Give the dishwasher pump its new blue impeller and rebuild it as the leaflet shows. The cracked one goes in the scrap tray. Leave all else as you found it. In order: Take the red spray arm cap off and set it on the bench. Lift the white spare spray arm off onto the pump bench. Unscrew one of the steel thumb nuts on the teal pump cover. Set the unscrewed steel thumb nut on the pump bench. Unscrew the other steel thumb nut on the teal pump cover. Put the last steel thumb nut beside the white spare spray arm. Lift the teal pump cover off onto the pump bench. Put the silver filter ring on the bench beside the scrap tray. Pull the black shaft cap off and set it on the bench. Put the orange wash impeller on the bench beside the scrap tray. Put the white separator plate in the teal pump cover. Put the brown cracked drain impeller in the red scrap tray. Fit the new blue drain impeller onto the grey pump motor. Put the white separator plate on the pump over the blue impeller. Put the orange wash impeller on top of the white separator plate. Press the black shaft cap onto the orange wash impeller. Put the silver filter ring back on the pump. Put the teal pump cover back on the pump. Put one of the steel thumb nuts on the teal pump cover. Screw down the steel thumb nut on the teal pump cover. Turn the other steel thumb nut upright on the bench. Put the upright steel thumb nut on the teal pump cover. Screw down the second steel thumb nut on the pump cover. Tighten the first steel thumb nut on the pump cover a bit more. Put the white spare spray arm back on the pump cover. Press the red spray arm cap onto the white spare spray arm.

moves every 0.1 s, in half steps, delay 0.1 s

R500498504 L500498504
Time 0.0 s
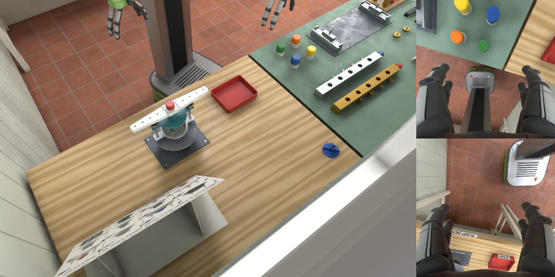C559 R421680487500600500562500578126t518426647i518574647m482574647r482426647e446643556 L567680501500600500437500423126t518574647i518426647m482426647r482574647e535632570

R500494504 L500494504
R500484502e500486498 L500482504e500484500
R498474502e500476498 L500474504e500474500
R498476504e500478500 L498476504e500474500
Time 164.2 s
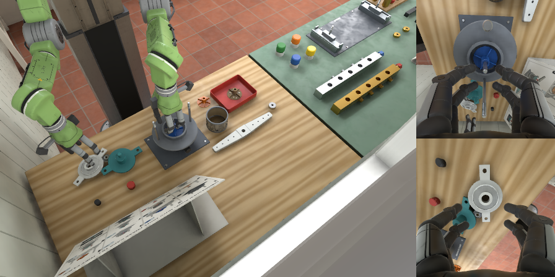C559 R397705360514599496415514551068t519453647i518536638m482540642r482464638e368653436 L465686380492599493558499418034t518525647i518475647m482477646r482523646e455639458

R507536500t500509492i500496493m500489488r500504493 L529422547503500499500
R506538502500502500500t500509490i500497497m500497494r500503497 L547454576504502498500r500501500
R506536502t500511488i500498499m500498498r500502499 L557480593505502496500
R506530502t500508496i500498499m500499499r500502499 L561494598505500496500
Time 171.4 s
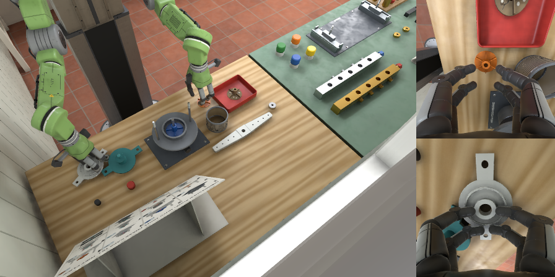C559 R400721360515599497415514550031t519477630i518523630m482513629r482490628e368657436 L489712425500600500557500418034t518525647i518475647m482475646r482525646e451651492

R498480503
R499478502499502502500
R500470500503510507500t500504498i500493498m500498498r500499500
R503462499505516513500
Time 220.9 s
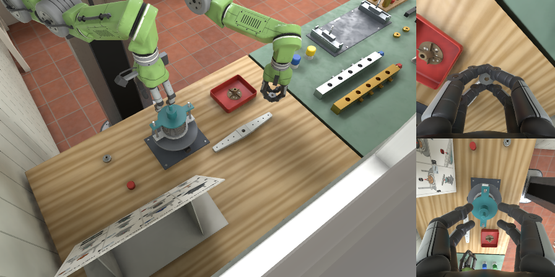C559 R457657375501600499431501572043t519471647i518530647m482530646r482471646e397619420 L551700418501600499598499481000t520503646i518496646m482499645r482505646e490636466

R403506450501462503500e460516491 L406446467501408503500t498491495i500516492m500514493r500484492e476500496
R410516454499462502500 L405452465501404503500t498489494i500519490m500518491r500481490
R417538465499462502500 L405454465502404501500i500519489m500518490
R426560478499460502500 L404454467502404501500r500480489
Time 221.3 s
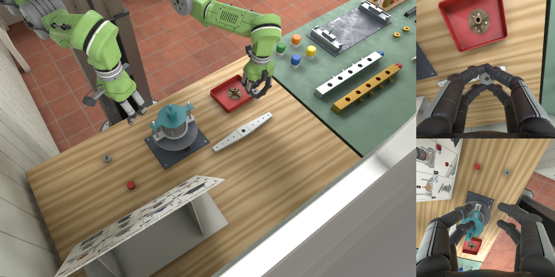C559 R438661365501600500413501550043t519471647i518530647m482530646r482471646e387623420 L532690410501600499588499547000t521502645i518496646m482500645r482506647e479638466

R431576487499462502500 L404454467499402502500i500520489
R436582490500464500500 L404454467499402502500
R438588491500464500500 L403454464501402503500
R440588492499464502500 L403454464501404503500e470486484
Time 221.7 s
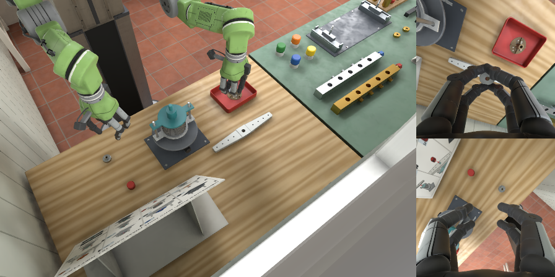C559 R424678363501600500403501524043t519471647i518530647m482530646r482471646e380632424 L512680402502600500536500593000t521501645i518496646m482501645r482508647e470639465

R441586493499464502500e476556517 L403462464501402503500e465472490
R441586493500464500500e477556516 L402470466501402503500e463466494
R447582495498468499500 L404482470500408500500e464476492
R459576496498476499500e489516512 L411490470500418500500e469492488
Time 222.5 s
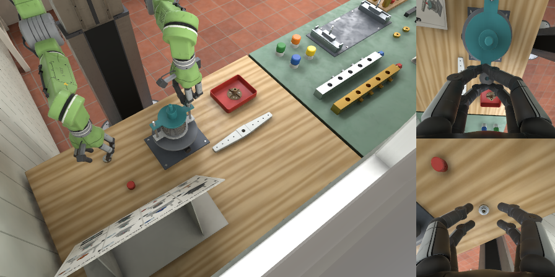C559 R409708360500600501400500491043t519471647i518530647m482530646r482471646e373643428 L482675390501600501437500577000t521499644i518494647m482501645r482509648e459635461

R501498503 L499500504
hold
hold
hold
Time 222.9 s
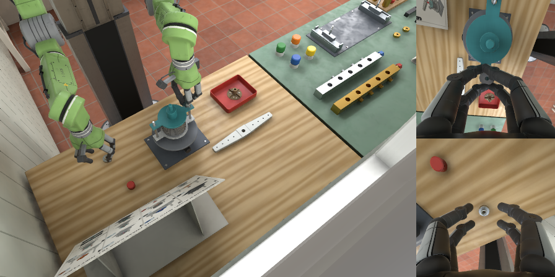C559 R409708360500600500400501491043t519471647i518530647m482530646r482471646e373643429 L482675391501600500436500577000t521499643i518494648m482502645r482509648e459635461

R501498503 L502500501
hold
L501500503
R501498503
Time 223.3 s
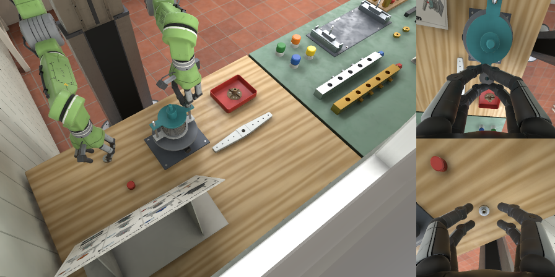C559 R409708360500600500400500491043t519471647i518530647m482530646r482471646e373643429 L482675390501600501436500577000t521499643i518493648m482502645r482509648e459636461

hold
hold
R500520500500516500500 L503500502
R501538498500530500500 L506502502i500525486
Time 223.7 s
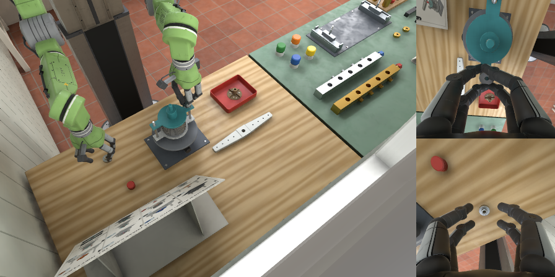C559 R409709360500600500400500495043t519471647i518530647m482530646r482471646e373644429 L482675391501600500436500577000t521498643i518491649m482502645r482509648e459636461

R501542498499526502500 L504504501
R500536500499514502500 L502502501
R499534502498506499500 L502502504
R499530502 L502504504
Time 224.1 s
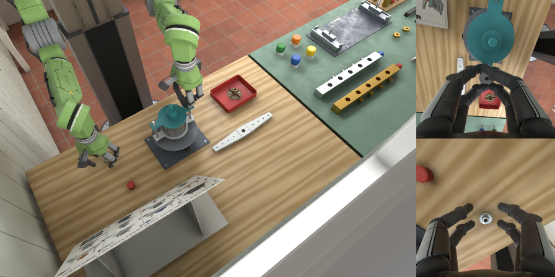C559 R409718360500600500400500508043t519471647i518530647m482530646r482471646e374647428 L483676390501600501436500577000t521498643i518491649m482502645r482509648e459636461

R501518503 L498504503
L496502499
L498500499
L502500501
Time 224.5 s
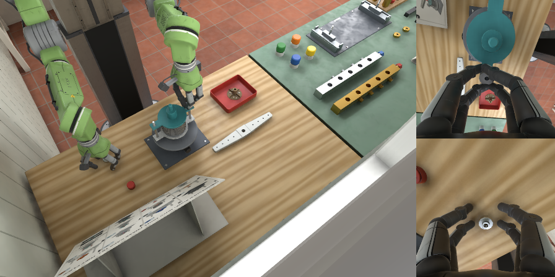C559 R409721360500600500400500508043t519471647i518530647m482530646r482471646e374648428 L483677390501600501436500577000t521498643i518491649m482502644r482509648e459637461

L499500504
L497500505
L498500503
L502502501
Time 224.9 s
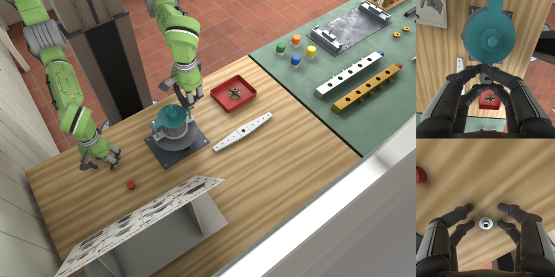C559 R409721360500600500400500508043t519471647i518529646m482530646r482471646e374648428 L483677390501600500436500577000t521498643i518491649m482502644r482509648e459637461

hold
hold
hold
L498504503500502500500
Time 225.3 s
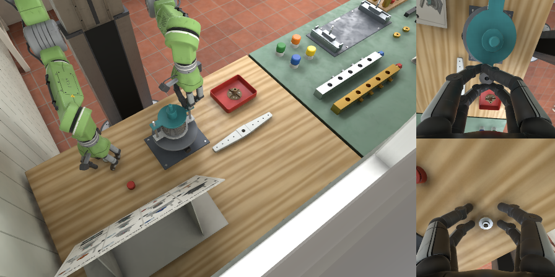C559 R409721360500600500400500508043t519471647i518529646m482530646r482471646e374648428 L483678390501600501436500577000t521498643i518491649m482502644r482509648e459637461

L498512503500506500500
L499512504500510500500
L501506503499522502500
R499498502 L499502502499558502500
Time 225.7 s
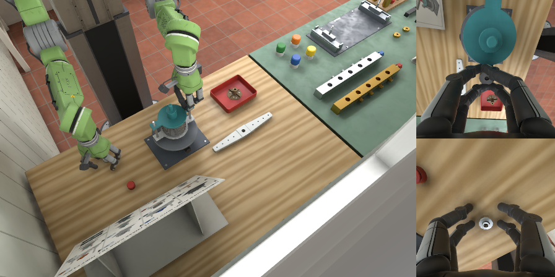C559 R409721360500600500400500508043t519471647i518529646m482530646r482471646e374648428 L483680390500600500443500582000t521498643i518491649m482502644r482509648e459638462

L498502503498598499500
L498502503498618499500
L498502503500620500500
Re501516498 L498502503500622500500e498472503
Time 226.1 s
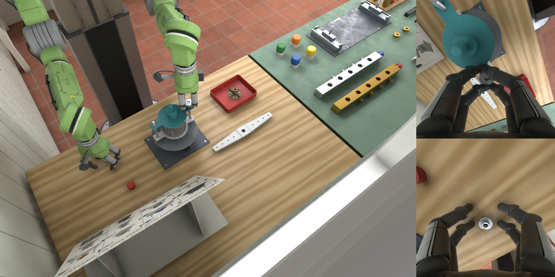C559 R409721360500600500400500508043t519471647i518529646m482530646r482471646e374648428 L482680390501600499518500598000t521498643i518491649m482503644r482510648e459635463

L498502503500622500500
L497500505500622500500
L498502506500622500500
L499502504500622500500
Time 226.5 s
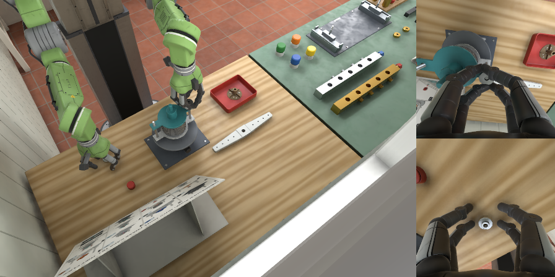C559 R409721360500600500400500508043t519471647i518529646m482530646r482471646e374650428 L481680390500600499588500547000t521498643i518491649m482503644r482510648e458630464

L499500504500620500500
L501500506500620500500
L501502506500622500500
L501502506498622499500
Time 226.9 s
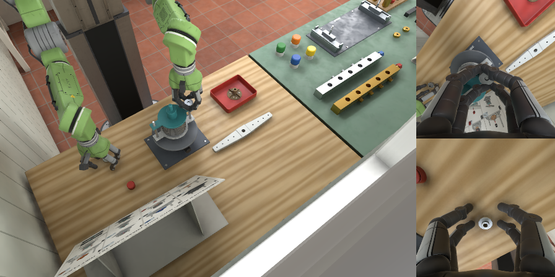C559 R409721360500600500400500508043t519471647i518529646m482530646r482471646e374650428 L480680391499600499593501462000t521498643i518491649m482503644r482510648e458627464

L501500506498622499500m500514492
L503500507500622500500e500494500
L504500505501622498500e501500498
L503500502498620499500e501504498
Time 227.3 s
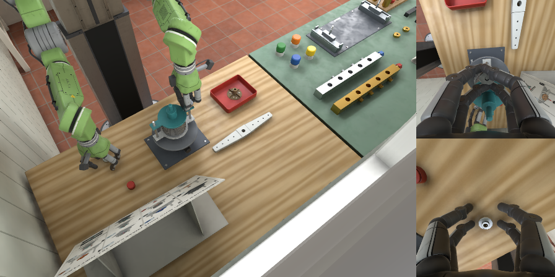C559 R409721360500600500400500508043t519471647i518529646m482530646r482471646e374650428 L481680393499600500528500404000t521498643i518491649m482503644r482511649e458625465

L503500502498620499500e501504498
L503500502500622500500
L503500502500622500500
L503500502498622499500
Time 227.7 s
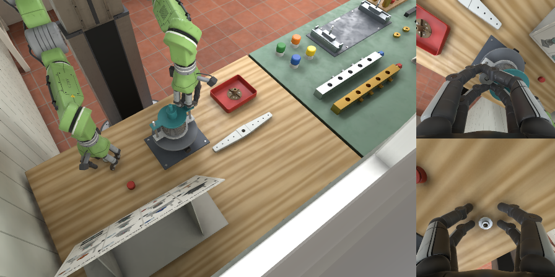C559 R409720360500600500400500508043t519471647i518529646m482530646r482471646e374650428 L482680393499600501444500417000t521498643i518491649m482503644r482511649e458624465

L502500501498622499500
L502500501500622500500
L502500501500614500500
L500500500500572500500
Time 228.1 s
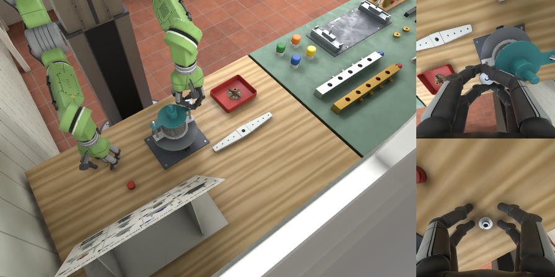C559 R409721360500600500400500508043t519471647i518529646m482530646r482471646e374650428 L483680392500600501402500480000t521498643i518491649m482503644r482511649e458621465

hold
L499500502500504500500
hold
hold
L501500503497498501500
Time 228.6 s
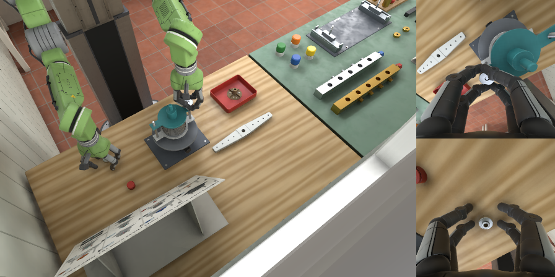C559 R409721360500600500400500508043t519471647i518529646m482530646r482471646e374650428 L483680392500600501400500502000t521498643i518491649m482503644r482511649e458619465

L501500503497496501500t498499499i500518490m500506496r500481490
Re501498498 L499500502500494500500t498510502i500504495m500492501r500494495e501514498
L499500502500494500500t498517504i500494498m500482503r500504498e501514496
Re501498498 L499498502500492500500t498517504i500493498m500481503r500506499e501514498
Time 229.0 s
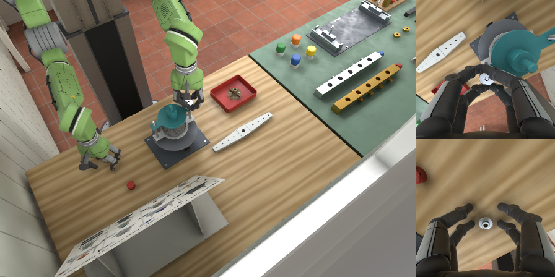C559 R409721360500600500400500508043t519471647i518529646m482530646r482471646e374650428 L483680392500600500400500498000t521505644i518490647m482498643r482509646e458621465

Re501496498 L501498503500482500500t498514504m500481504r500508501e502512497
L501500503500444500500t498508501r500505500
L499500502500404500500t499502500m500498500r500502500
L498498503500384500500t500499500m500502500
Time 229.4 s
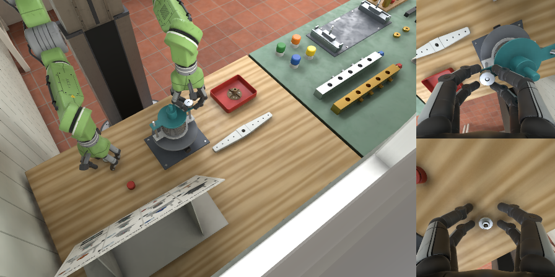C559 R409721360500600500400500508043t519471647i518529646m482530646r482471646e374650428 L483680392500600500408500460019t518519647i518484646m482481647r482517647e458625465

L498498503500378500500t500497500r500499500
L499500502500378500500
L499500502500380500500
L499498502500378500500
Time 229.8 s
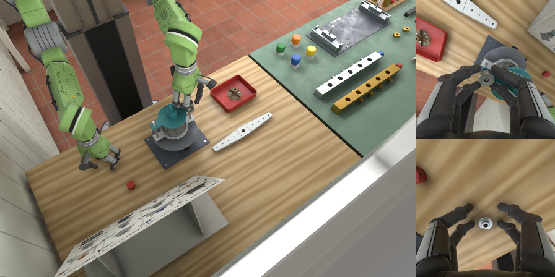C559 R409721360500600500400500508043t519471647i518529646m482530646r482471646e374650428 L482680392499600500473500404016t518516647i518484646m482483647r482516647e458630464

L501498503500378500500
L499498502500380500500
L499500502500378500500
L499498502500378500500
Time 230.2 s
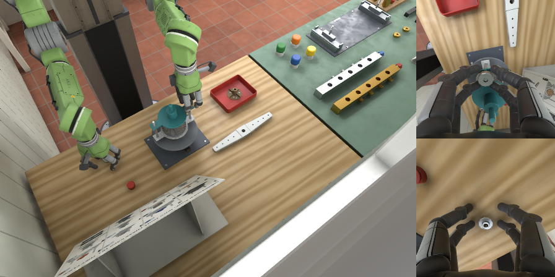C559 R409721360500600500400500508043t519471647i518529646m482530646r482471646e374650428 L482680392500600499558500419016t518516647i518484646m482483647r482516647e459634463

L499498502499380502500
L498500503499378502500
L501500503502378501500e501510496
L501500503502378501500
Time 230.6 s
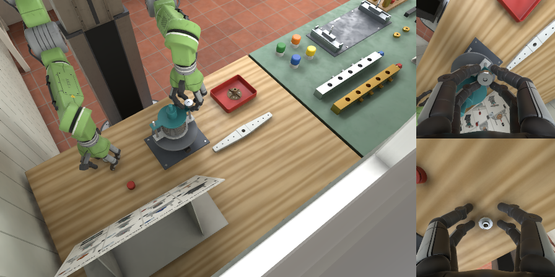C559 R409721360500600500400500508043t519471647i518529646m482530646r482471646e374649428 L481680391500600499600500494016t518516647i518484646m482483647r482516647e459638463

L499498502500380500500
L499498502500378500500e501510496
Re501506498 L499498502500378500500e502498497
L499498502499378502500
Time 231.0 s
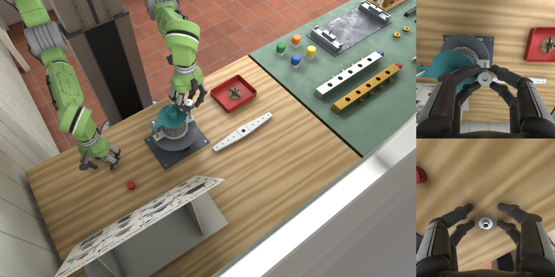C559 R409721360500600500400500508043t519471647i518529646m482530646r482471646e374650428 L482680390501600499567500574016t518516647i518484646m482483647r482516647e459640462

L498500503499380502500e501504498
L501498503500380500500
L499498504502378501500e502500497
Re501506498 L501498503500378500500e501498498
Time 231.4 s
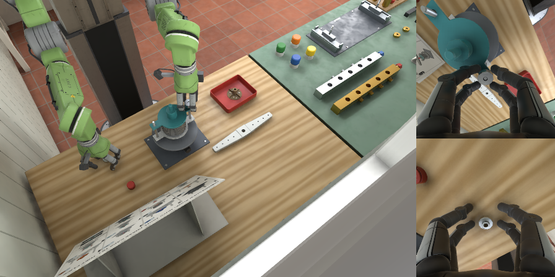C559 R409721360500600500400500508043t519471647i518529646m482530646r482471646e374649428 L482680390500600500485500599016t518516647i518484646m482483647r482516647e459641461

L499500502500388500500
L498500503500428500500
hold
L501498503500496500500
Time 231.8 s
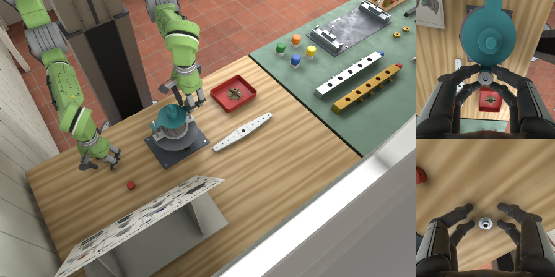C559 R409721360500600500400500508043t519471647i518529646m482530646r482471646e374650428 L483680391500600500436500577016t518516647i518484646m482483647r482516647e459642461

hold
Lt500496500i500502500m500503500r500497500
L499498502498502499500t500494500i500504500m500506500r500495500
L499498502498504499500t500494500r500495500
L501500503500506500500t500499500i500504501m500506500r500495500
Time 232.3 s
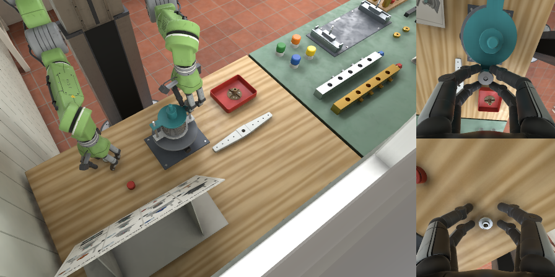C559 R409721360500600500400500508043t519471647i518529646m482530646r482471646e374650428 L483680391501600500436500577011t518513647i518486646m482487647r482513647e459642461

L501500503500506500500t500501499i500504500m500501499r500495500
L501500503500508500500i500505500r500495500
L501500503500518500500i500506500r500499500
L501498503500556500500t500495499i500504498m500506498r500495498
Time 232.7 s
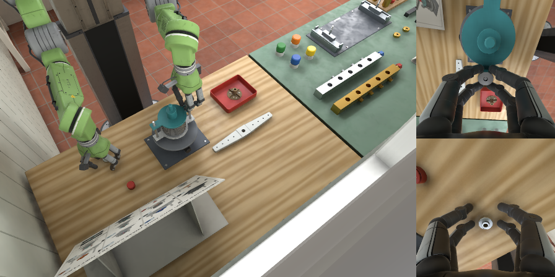C559 R409721360500600500400500508043t519471647i518529646m482530646r482471646e374650428 L483680391500600500441500581008t518513647i518489647m482488646r482509647e459641461

L499498502500596500500t500490496i500511494m500513495r500488494
L498500503500618500500t500488495i500515492m500516494r500484492
Re501502498 L498498503500622500500t500489495i500517491m500515493r500483491e498476506
L498498503500622500500t500489495i500520490m500515493r500484492
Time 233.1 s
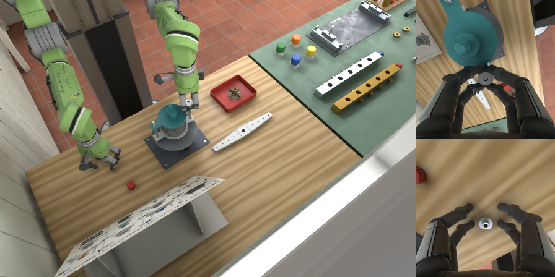C559 R409721360500600500400500508043t519471647i518529646m482530646r482471646e374650428 L482681390501600500507500600003t519509645i518490646m482493645r482505645e459638462

L499498504500622500500m500516492r500484492
L499496504500620500500i500516492m500516492r500482490
L499496504500620500500r500483491
L499496504499622502500
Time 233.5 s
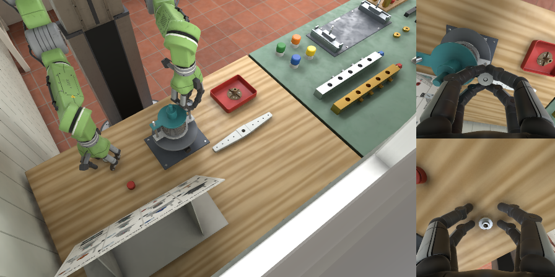C559 R409721360500600500400500508043t519471647i518529646m482530646r482471646e374650428 L481681390500600500582500558000t519507645i518494645m482494645r482505645e459634463

L499496504500622500500
L499496504500620500500
L501496503500620500500
L501496503498622499500
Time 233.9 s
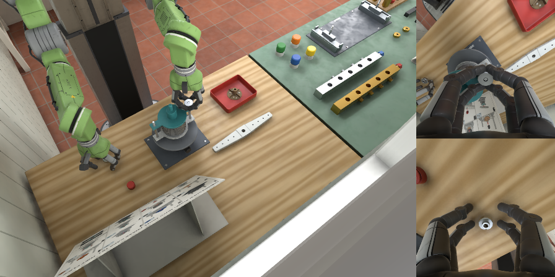C559 R409721360500600500400500508043t519471647i518529646m482530646r482471646e374650428 L481681391499600500596500473000t519507645i518494645m482494645r482505645e458630464

L501496503498622499500
L501496503500622500500i501515493m501517491
L501496503500622500500
L501496503498622499500
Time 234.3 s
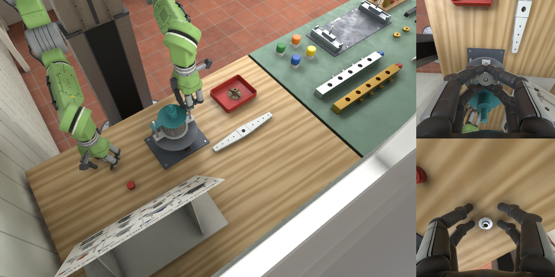C559 R409721360500600500400500508043t519471647i518529646m482530646r482471646e374650428 L481681392499600500539500408000t519507645i518494645m482494645r482505645e458626464

L501496503498622499500e500498500
L501496503498622499500e501506498
L501496503500622500500e502504497
Re502492497 L501496503500620500500e502500497
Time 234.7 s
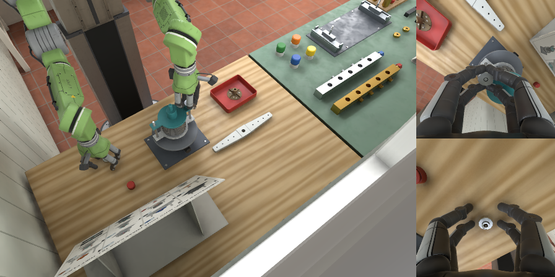C559 R409721360500600500400500508043t519471647i518529646m482530646r482471646e374651428 L482681392499600500453500412000t519507645i518494645m482494645r482506645e458626465

L501496503500622500500t498492497i501515493m501517491
L501496503498622499500i501515493m501518490e500494500
L501496503498614499500i501514493m501518490
L501496503500572500500t499492496i501514493m501518490
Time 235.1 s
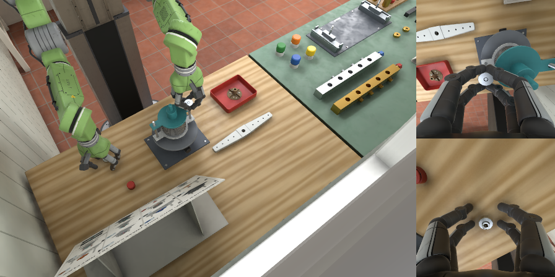C559 R409721360500600500400500508043t519471647i518529646m482530646r482471646e374651428 L483681392500600500402500480000t519507645i518494645m482494645r482506645e458625465

L499498502500528500500i501514493m501518490
Lt499494497i502511495m501515492r500486493
Lt499496498i502509496m501513493r500487494
Li501508496m501511494r500490495
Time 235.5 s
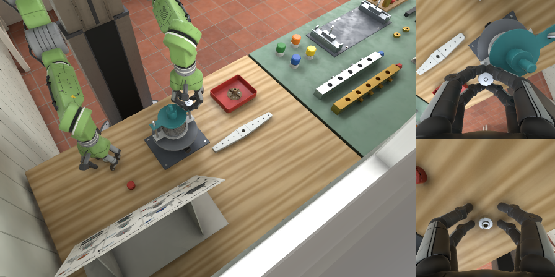C559 R409721360500600500400500508043t519471647i518529646m482530646r482471646e374651428 L483681391500600500400500502000t519507645i518494645m482494645r482506645e458625465

L501496503500496500500t500498500i500503499m500504499r500496499
L498498503500494500500t500500499i500499500m500499500r500500499
L498498503500494500500t500501500i500499500m500499500r500501500
L501498503500494500500t500502500i500498500m500498500r500502500
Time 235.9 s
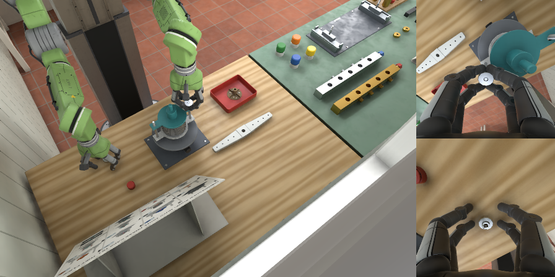C559 R409721360500600500400500508043t519471647i518529646m482530646r482471646e374651428 L483681392500600500400500499000t519508645i518492646m482493645r482507646e458625465

L501498503500492500500t500503500i500498500m500498500r500502500
L501498503500482500500t499506500i500494500m500494500r500507500
L498498503500444500500t499507500i500492500m500492500r500508500
L499498502500404500500t499506501i500491501m500492501r500509501
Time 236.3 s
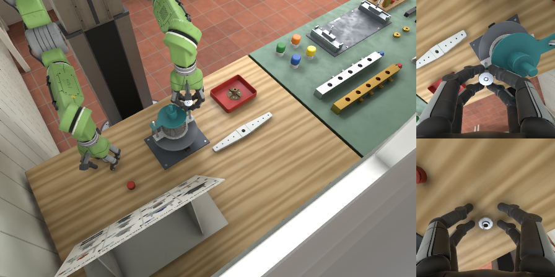C559 R409721360500600500400500508043t519471647i518529646m482530646r482471646e374651428 L483681392500600500402500479011t519514646i518488646m482488645r482512646e458626465

L499500502500384500500t500502501i500492501m500496501r500508501
L501500503500380500500i500498501r500502501
L501498503500378500500i500501500r500499500
L501498503500378500500
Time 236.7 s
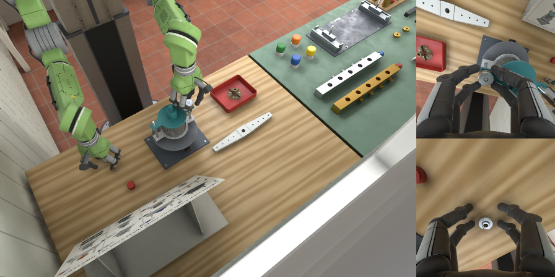C559 R409721360500600500400500508043t519471647i518529646m482530646r482471646e374651428 L482681392500600500453500412018t518516647i518482647m482484646r482518647e458630464

L498500503500378500500
L498500503500378500500i500501500r500499500
L499498502500378500500
L501498503500378500500
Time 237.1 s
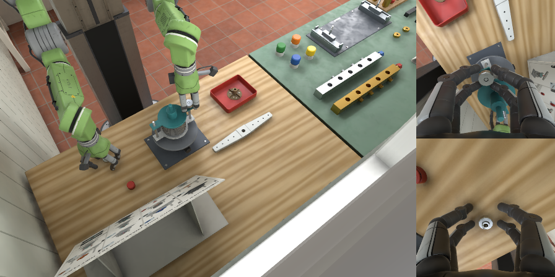C559 R409721360500600500400500508043t519471647i518529646m482530646r482471646e374651428 L481681392499600500539500408017t519516647i518484646m482484646r482516646e459635463

L501498503500380500500
L499498502500380500500
L499500502500380500500
L499500502500378500500
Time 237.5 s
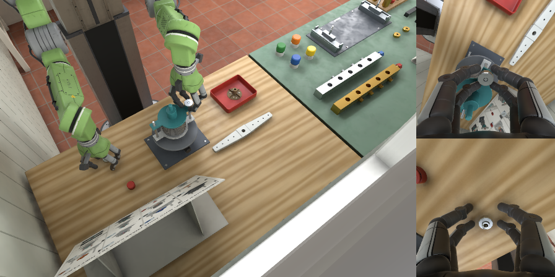C559 R409721360500600500400500508043t519471647i518529646m482530646r482471646e374651428 L481681392500600499596500472016t519516647i518484646m482484646r482516646e459639462

L501498503500378500500e503510492
L501498503500380500500e502502497
L501498503500380500500e501500498
L501500503499380502500e502500497
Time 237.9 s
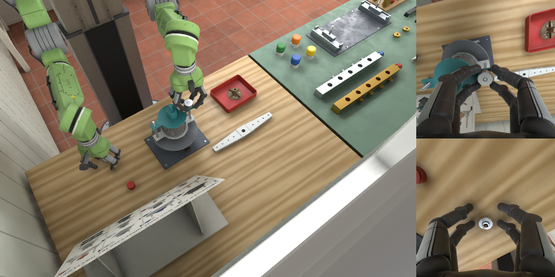C559 R409721360500600500400500508043t519471647i518529646m482530646r482471646e374651428 L481681391501600500582500557016t519516647i518484646m482484646r482516646e459641462

L501498503499378502500e501498498
L501498503500378500500e501498498
L499498502500378500500e501500498
L499500502500378500500e501500498
